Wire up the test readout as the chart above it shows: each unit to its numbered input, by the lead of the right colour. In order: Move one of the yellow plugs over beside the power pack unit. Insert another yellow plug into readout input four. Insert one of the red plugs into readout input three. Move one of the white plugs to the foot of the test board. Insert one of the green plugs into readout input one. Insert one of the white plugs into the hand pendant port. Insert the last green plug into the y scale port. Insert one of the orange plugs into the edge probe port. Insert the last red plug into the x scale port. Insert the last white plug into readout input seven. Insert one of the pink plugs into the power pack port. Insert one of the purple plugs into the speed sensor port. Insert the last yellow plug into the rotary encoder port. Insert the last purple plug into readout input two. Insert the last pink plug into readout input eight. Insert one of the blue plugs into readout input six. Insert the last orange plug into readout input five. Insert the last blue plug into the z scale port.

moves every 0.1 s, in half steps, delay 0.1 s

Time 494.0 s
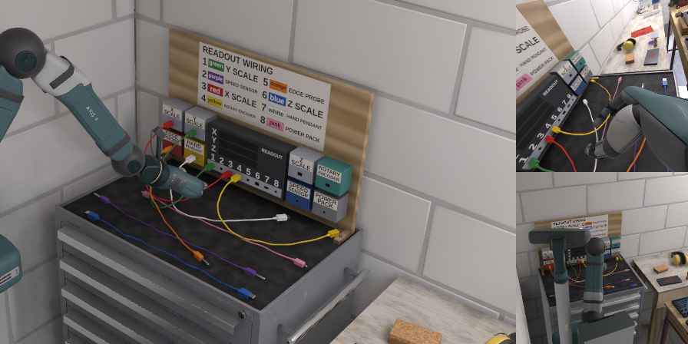C529 R482746674524549583584532457020t510509624i520547621m505540564e397644614

B504499498
B504499497
B504499497
hold
hold
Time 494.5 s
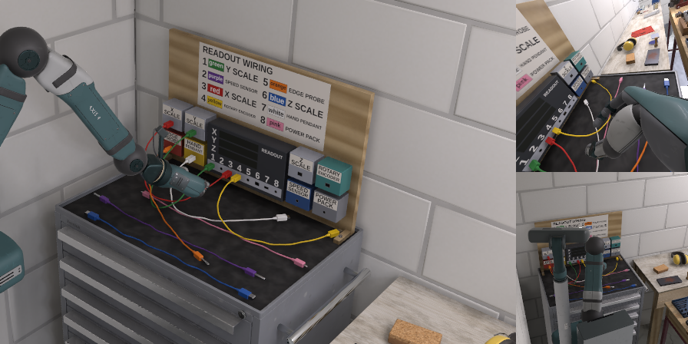C529 R483746675524549583584532456020t510509624i520547621m505540564e397644615

hold
hold
hold
hold
hold
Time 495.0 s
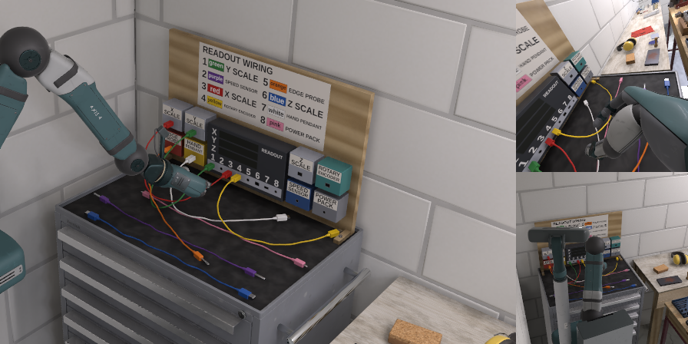C529 R484746675525549583584532456020t510509624i520547621m505540564e398644615

B500500500
hold
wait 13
B500500498
B500500487
B500500469
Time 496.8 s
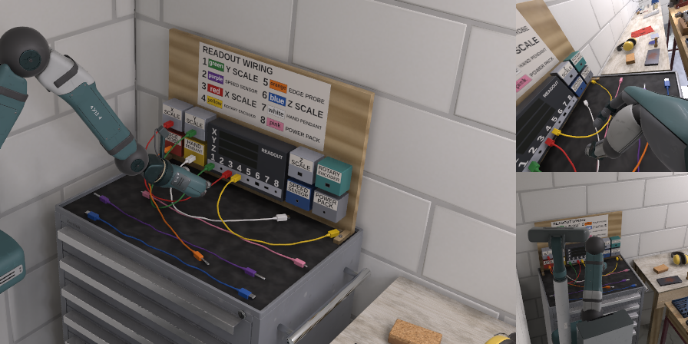C529 R484746674525550583584532456020t510509624i520547621m505540564e398644615

R500500498 B501500452
R500500496 B504500443
B507501446
B503501473
R500500504 B503501495
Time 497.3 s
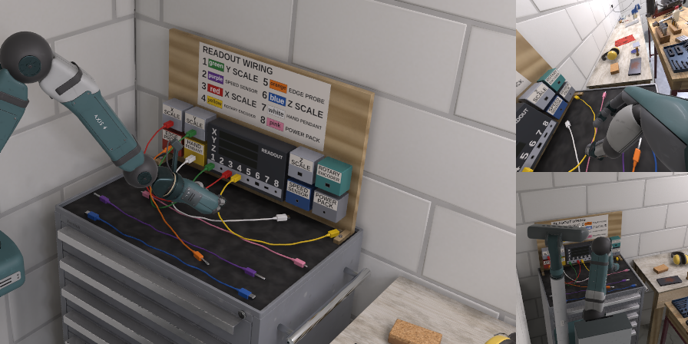C529 R498746654537550578576532443020t510509624i520547621m505540564e403644609

B514501502
B530501502
B540502502
B541502501
B532501499
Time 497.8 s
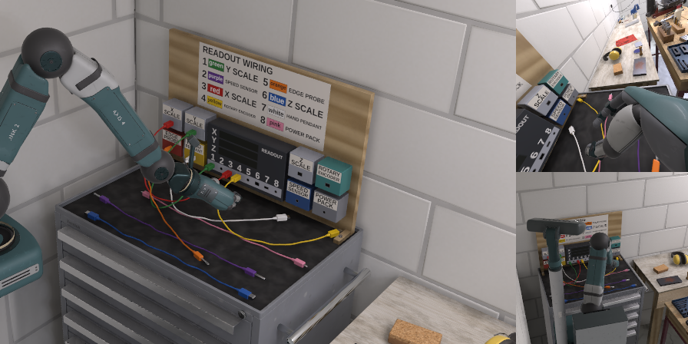C529 R507746666537550579576532444020t510509624i520547621m505540564e414644622

B516501497
R498498498
hold
hold
hold
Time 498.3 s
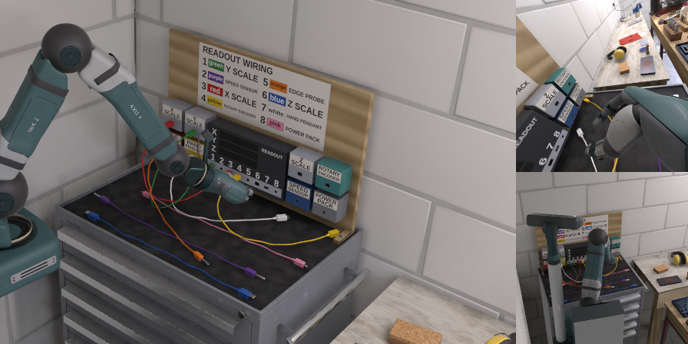C529 R511746669537549578576532444020t510509624i520547621m505540564e417644624

hold
hold
R508506503498500502500 B500500500
R519514508498498504500
R531524512496498503500
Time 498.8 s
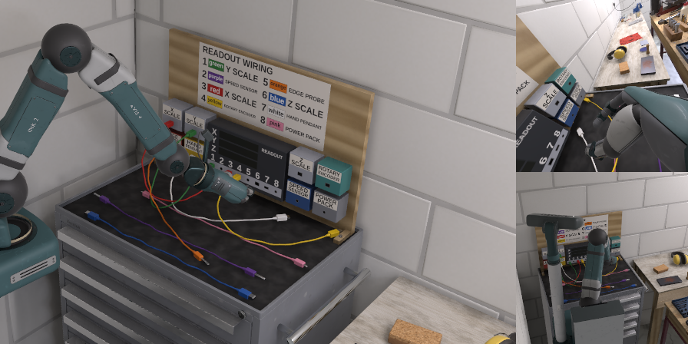C529 R512747670537550578576532444020t510509624i520547621m505540564e419645625

R538528515493496505500
R540532517493496505500
R538532519493496505500
R538534519493496505500
R536534519493496505500
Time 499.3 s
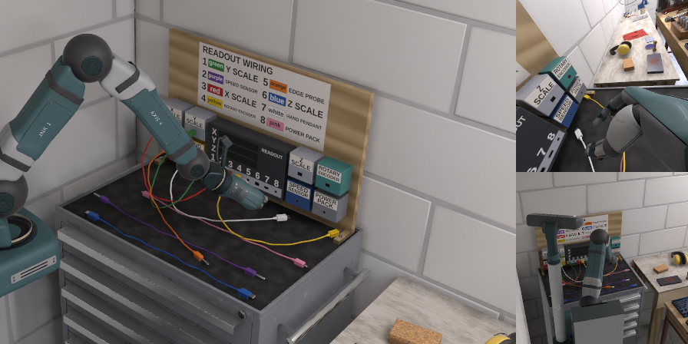C529 R523756675531557576577533445020t510509624i520547621m505540564e429653629

R536536521493496505500
R533536524493494505500
R531536526493494505500
R529536528496494503500
R527536529496494503500
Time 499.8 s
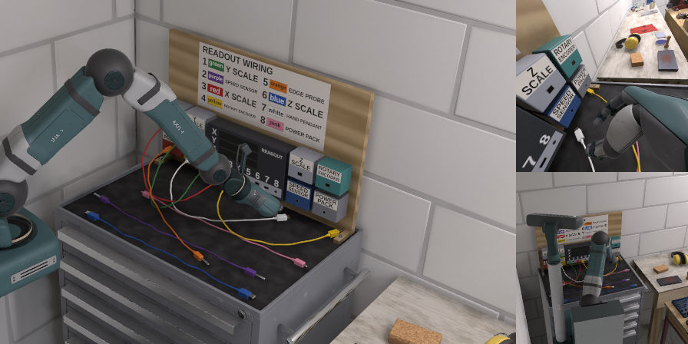C529 R532767682524563574578533447020t510509624i520547621m505540564e438662634

R525536529494494503500
R525538529494492503500
R523538527494494503500
R519530523496496503500
R514520516498496502500
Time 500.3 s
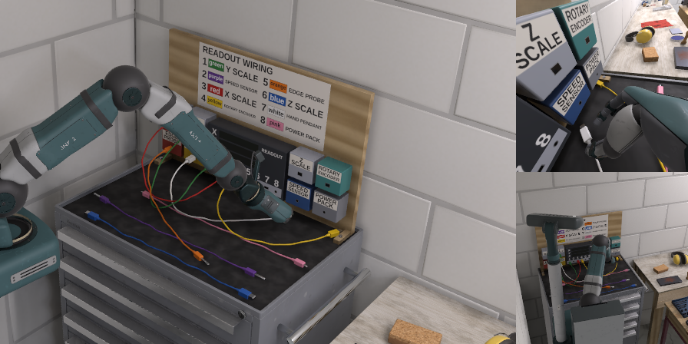C529 R537776690517567572580533450020t510509624i520547621m505540564e445673639

R507510507
R502502502
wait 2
Rt499497500i500496497
Rt498497501
Rt498497501
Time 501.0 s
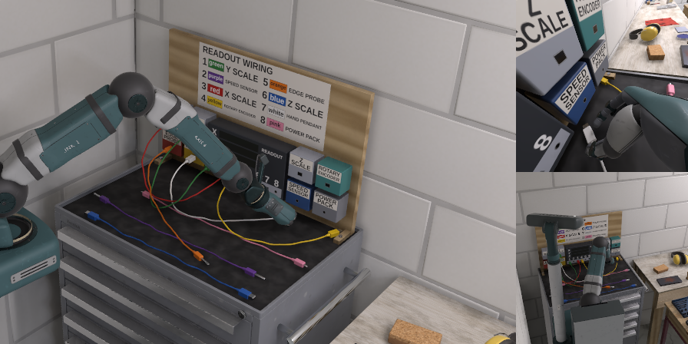C529 R538778691516568572580533451021t509506625i520544618m505540564e446674640

Rt499496501
Rt499494500
Rt499493500
Rt499492499
Rt499493498
hold
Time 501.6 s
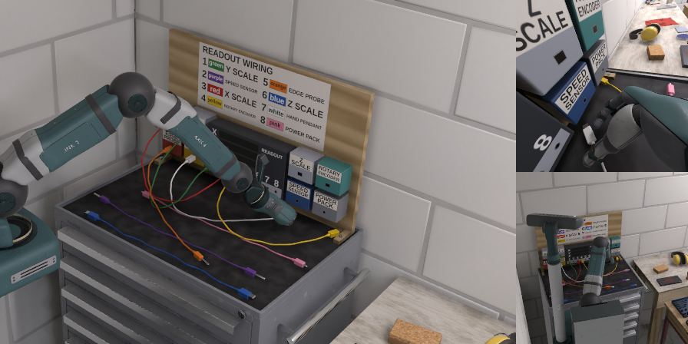C529 R538778691516568572580533451030t507496625i520543618m505540564e446674640

hold
hold
Rt500499500
hold
R502504500
R504508502
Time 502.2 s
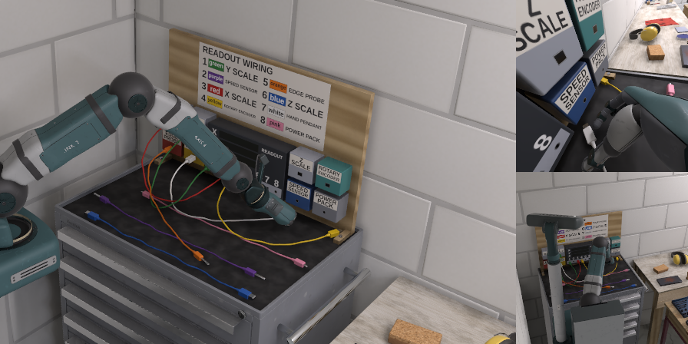C529 R538778691516568572580533451034t506492623i520543618m505540564e446675640

R505512505
R505514507
R501516506
R499516506
R499510510500498500500
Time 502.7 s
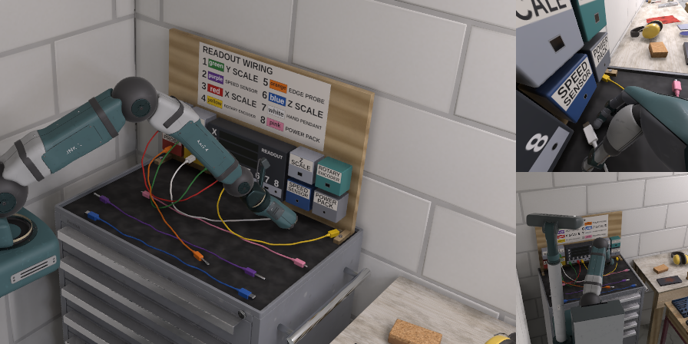C529 R539782693516568572580534451034t506492623i520543618m505540564e448678641

R498504516
R496500518500496500500
R496500518
R494500517500496500500
R494500517
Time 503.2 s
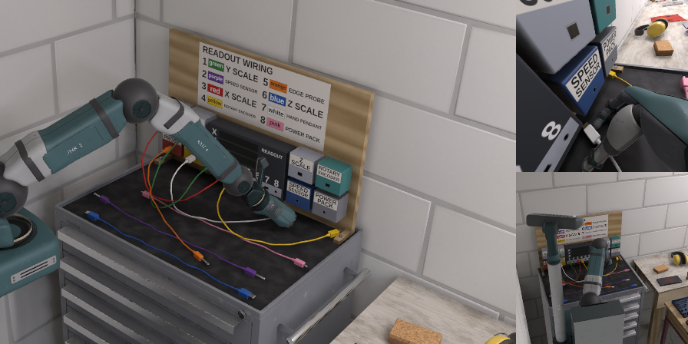C529 R538783697514568572582533453034t506492623i520543618m505540564e448679643

R494498517500496500500
R492500519
R492500519500496500500
R492500517
R490498517500498500500
